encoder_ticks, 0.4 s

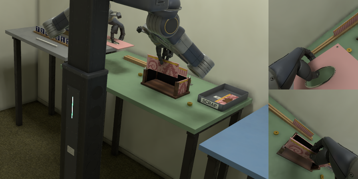R joints 13 50 -85 113 9 -107 78, 407 5 163, 8 -4 -100, 100 -2 8, 0, tips 15 40 123, 24 52 125, 6 53 125, -10 43 56, -22 42 51. L joints 91 55 -79 107 53 -72 7, 450 384 173, 0 -1 -100, -100 0 0, 42, tips 15 -17 124, 24 -74 125, 6 -74 125, -10 -43 56, -22 -42 51. Torso joints 630. Base. Camera -1059 -1070 764, 70 60 -39, 68 -73 10
2199,2615,1083,3331,2153,834,2936,0,15,40,123,24,52,125,6,53,125,-10,43,56,-22,42,51,3080,2671,1151,3269,2655,1232,2132,42,15,-17,124,24,-74,125,6,-74,125,-10,-43,56,-22,-42,51,630,0,0,2048

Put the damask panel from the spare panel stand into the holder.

2202,2609,1077,3325,2148,842,2937,0,22,83,95,17,27,110,4,31,111,-10,44,56,-21,42,51,3079,2672,1152,3269,2656,1230,2133,26,15,-29,122,23,-68,124,6,-68,123,-10,-43,56,-22,-41,51,630,0,0,2048
